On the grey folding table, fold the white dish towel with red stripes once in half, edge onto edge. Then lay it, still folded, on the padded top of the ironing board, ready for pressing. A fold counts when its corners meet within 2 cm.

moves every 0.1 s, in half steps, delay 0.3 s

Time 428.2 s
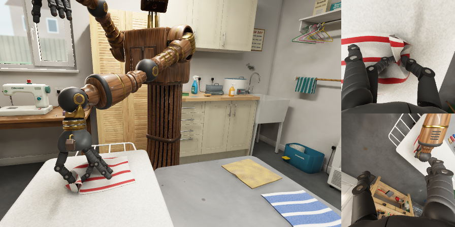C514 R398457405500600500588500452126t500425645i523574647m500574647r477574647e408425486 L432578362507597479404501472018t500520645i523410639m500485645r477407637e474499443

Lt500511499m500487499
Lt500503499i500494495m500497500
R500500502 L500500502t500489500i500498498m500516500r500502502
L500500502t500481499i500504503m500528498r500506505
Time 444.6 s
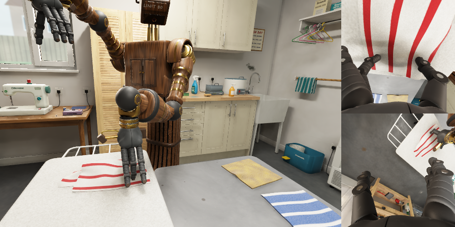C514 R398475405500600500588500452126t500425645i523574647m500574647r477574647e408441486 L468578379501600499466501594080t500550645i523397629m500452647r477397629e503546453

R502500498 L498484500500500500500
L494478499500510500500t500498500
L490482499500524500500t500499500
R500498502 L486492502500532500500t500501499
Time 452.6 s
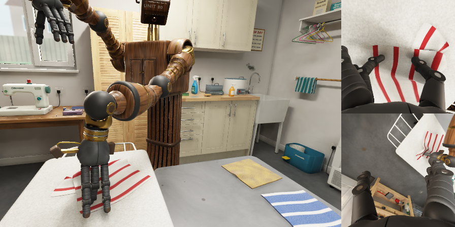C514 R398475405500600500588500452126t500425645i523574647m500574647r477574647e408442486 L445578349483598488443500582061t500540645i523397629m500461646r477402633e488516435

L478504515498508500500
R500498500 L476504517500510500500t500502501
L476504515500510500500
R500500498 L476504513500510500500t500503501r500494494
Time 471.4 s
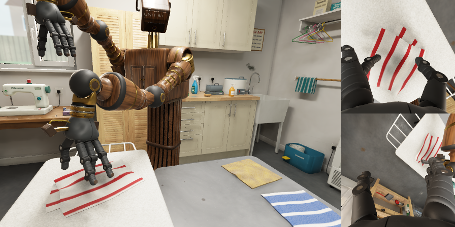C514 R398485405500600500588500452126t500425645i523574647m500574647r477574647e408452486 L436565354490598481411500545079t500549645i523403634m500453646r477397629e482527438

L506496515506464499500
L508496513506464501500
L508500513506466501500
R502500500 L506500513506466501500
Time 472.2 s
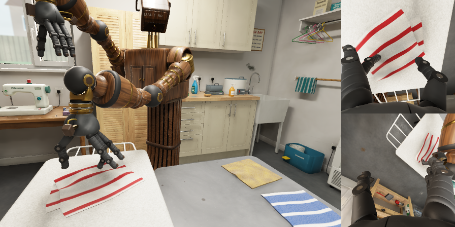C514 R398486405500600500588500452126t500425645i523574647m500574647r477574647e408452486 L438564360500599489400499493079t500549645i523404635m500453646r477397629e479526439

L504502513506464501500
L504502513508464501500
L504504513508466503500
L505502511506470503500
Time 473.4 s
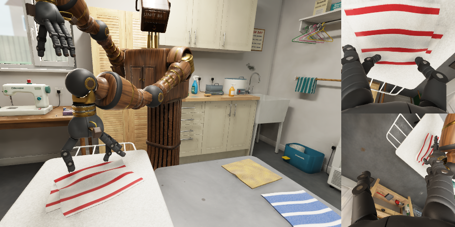C514 R398486405500600500588500452126t500425645i523574647m500574647r477574647e408452486 L440566366501600500420501439079t500549645i523404635m500453646r477397629e480527439

L505534493
L502532496
L502526500
L502514502
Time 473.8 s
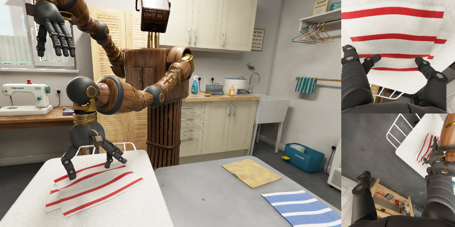C514 R398486405500600500588500452126t500425645i523574647m500574647r477574647e408452486 L441572364501600501420501439079t500549645i523404635m500453646r477397629e481527439

R500500500
R500500498
hold
R502500500
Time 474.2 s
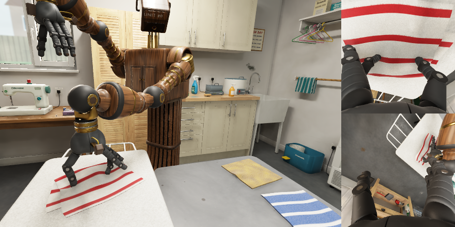C514 R398485405500600500588500452126t500425645i523574647m500574647r477574647e408453486 L441577364501600500420501440079t500549645i523404635m500453646r477397629e481527439

Lm500500501
hold
R498498502
hold
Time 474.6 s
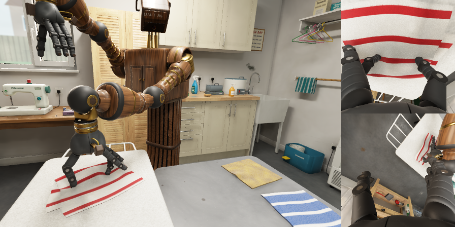C514 R398486405500600500588500452126t500425645i523574647m500574647r477574647e407454486 L441577364501600500420501439079t500549645i523404635m500452646r477397629e481527439

hold
Lm500501500
L500502500m500501499
L500506500
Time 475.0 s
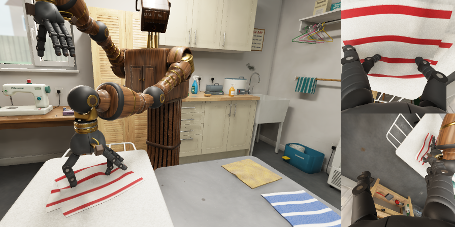C514 R398485405500600500588500452126t500425645i523574647m500574647r477574647e407453486 L441577364501600500420501440079t500549645i523404635m500452647r477397629e481528439

L500508500
L500508502
L500508502m500499500
L500510500
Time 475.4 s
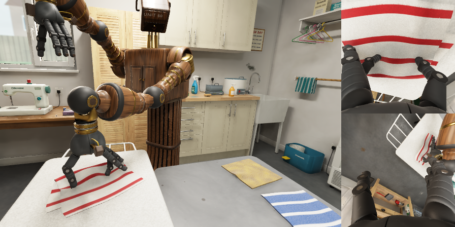C514 R398486405500600500588500452126t500425645i523574647m500574647r477574647e407453486 L441578364501600500420501440078t500549645i523404635m500453646r477397629e481528439

Lm500499501
hold
Lt500501500
hold
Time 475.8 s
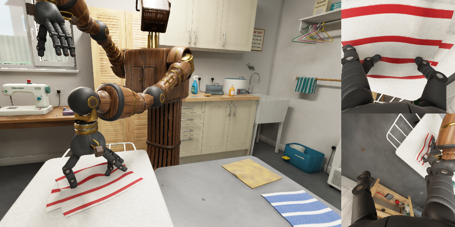C514 R398485405500600500588500452126t500425645i523574647m500574647r477574647e407453486 L441578364501600500420501440078t500549645i523404635m500453646r477397629e481527439

L500510502500502500500m500499501
L497508508500504500500
L492508513500506500500
L490510515502508502500
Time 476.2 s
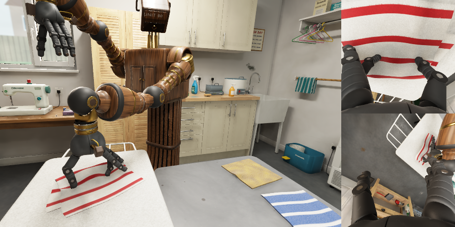C514 R398485405500600500588500452126t500425645i523574647m500574647r477574647e407453486 L441578364501600500420501440078t500549645i523404635m500453646r477397629e481527439

L490510517502508502500
R500500500 L490510519502508500500m500499501
L488508519500508500500t500501500
L488508517500510502500
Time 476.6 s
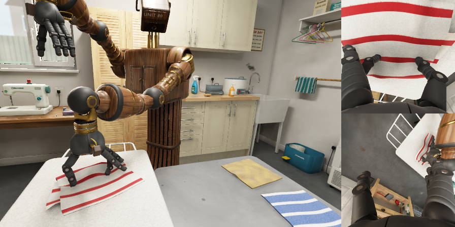C514 R398485405500600500588500452126t500425645i523574647m500574647r477574647e407453486 L440578366501600500417501444079t500549645i523404635m500453646r477397629e481529440

L490508515502508502500
L493508511t500499500i500493494m500501500
L495508507502502500500t500495500i500494495m500508500r500502502
Lt500490500i500498498m500515499r500506505
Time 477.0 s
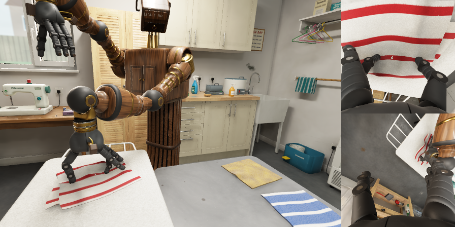C514 R398485405500600500588500452126t500425645i523574647m500574647r477574647e408453486 L438578368501600500414501450080t500549645i523404635m500451647r477397629e480532442

L498508504t500488500i500504503m500517499r500506505
R496500499 L498508502t500490500i500506505m500511500r500506505
L498508502500500500500t500491500i500505503m500506500r500506505
Lt500492500i500501501r500507505
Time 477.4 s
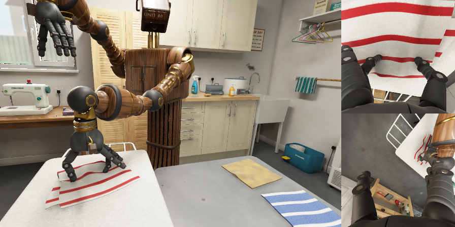C514 R398485405500600500588500452126t500425645i523574647m500574647r477574647e408453486 L438578370501600500413501451070t500546645i523403634m500459646r477401632e479532443

Li500499499m500503500r500506504
L502508502i500499499m500502500r500502501
L504508502i500497498
Lt500497500i500498498m500501500r500497498
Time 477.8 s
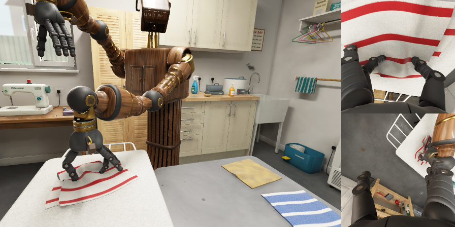C514 R398485405500600500588500452126t500425645i523574647m500574647r477574647e408452486 L437578369500600500413500451058t500540645i523408638m500464646r477408638e479532443

Li500498498r500496497
L502508502i500497497r500495496
R500500498 Li500496497r500495497
Lm500500501r500496497
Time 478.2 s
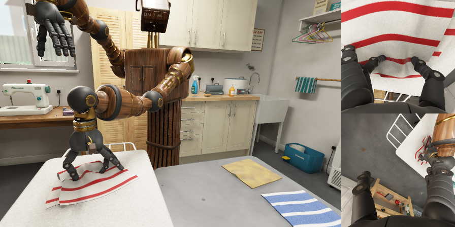C514 R398485405500600500588500452126t500425645i523574647m500574647r477574647e408452487 L437578369500600500413500451057t500539645i523407637m500464646r477408637e479533443

L496508503t500500501i500497498m500497501r500497498
L489508507502498498500t500506500i500496497m500492501r500497497
L483508508502496498500t500511500i500496496m500488500r500496496
R500500500 L481510510t500513500i500497497m500488500r500496497
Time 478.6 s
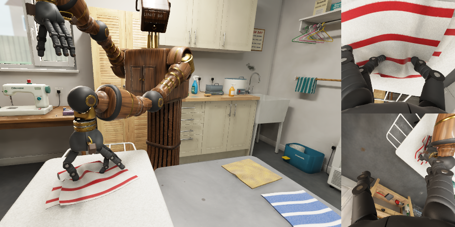C514 R398485405500600500588500452126t500425645i523574647m500574647r477574647e408453486 L437578369500600500413500451057t500539645i523403633m500464646r477402633e479533443

L480508512502498500500t500514500m500490500
R498502500 L481508510502498500500t500513500m500492500
R498504498 L481508506502496498500t500511500
R500498498 L483508508t500509499
